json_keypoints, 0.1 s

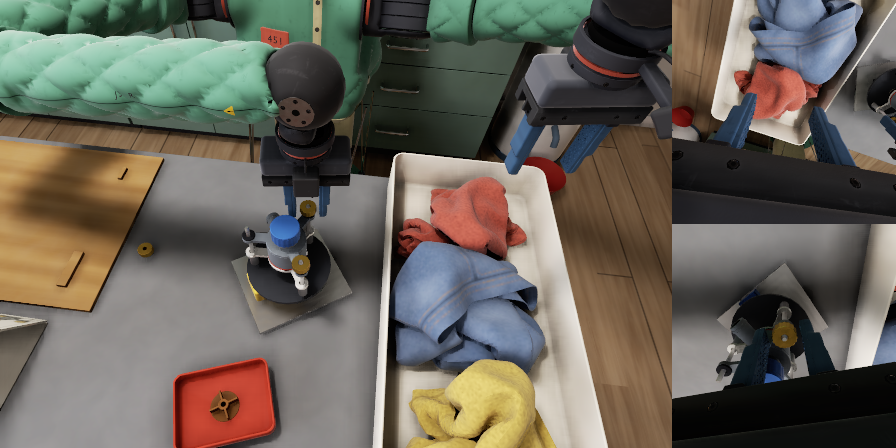R 637 105 982, 0 0 -100, -15 99 0, 33. L 648 378 1132, -1 0 -100, 17 -99 0, 56. Base. Camera 1002 172 1470, -57 -4 -82, -11 99 3
{"right": {"points": [636.7, 105.6, 1102.1, 640.8, 79.1, 982.1, 632.6, 131.6, 982.0]}, "left": {"points": [648.9, 378.4, 1252.3, 654.8, 340.8, 1132.3, 641.7, 415.7, 1132.3]}, "base": [0.0, 0.0, 0.000]}

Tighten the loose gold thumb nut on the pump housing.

{"right": {"points": [636.6, 105.6, 1102.3, 638.0, 95.4, 982.3, 635.0, 115.4, 982.3]}, "left": {"points": [649.0, 378.5, 1252.2, 654.9, 340.9, 1132.2, 641.8, 415.8, 1132.2]}}
